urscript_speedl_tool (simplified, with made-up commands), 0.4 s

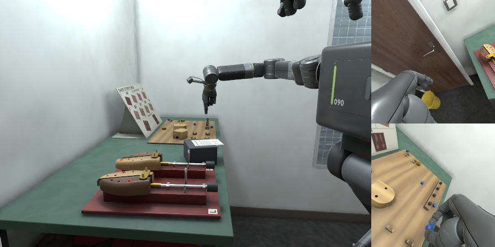R 111 221 1303, 1 100 0, 4 0 100, 3, tips 15 34 124, 16 60 126, 7 44 68, -10 41 60, -22 41 54. L 193 -83 371, 0 100 0, 97 0 25, 96, tips 15 12 123, 21 -106 124, 4 -106 125, -13 -107 122, -28 -104 102. Base. Camera 361, 0 22 98, 100 0 0

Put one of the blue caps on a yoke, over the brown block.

right: speedl(in_tool([0.092, -0.223, 0.003, 0.00, 0.01, -0.66]), a=5)
right: rq_move(255)
right: set_thumb([0.002, 0.005, -0.002])
right: set_index([0.002, -0.003, 0.000])
right: set_middle([0.000, 0.000, -0.003])
right: set_ring([0.000, 0.003, -0.005])
right: set_little([-0.003, 0.001, -0.004])
left: speedl(in_tool([0.001, -0.001, 0.000, 0.00, 0.00, 0.00]), a=5)
left: rq_move(0)
left: set_thumb([0.000, 0.000, 0.000])
left: set_index([0.000, 0.000, 0.000])
left: set_middle([0.000, 0.000, 0.000])
left: set_ring([0.000, 0.000, 0.000])
left: set_little([0.000, 0.000, 0.000])
set_base([0.000, 0.000, 0.000])
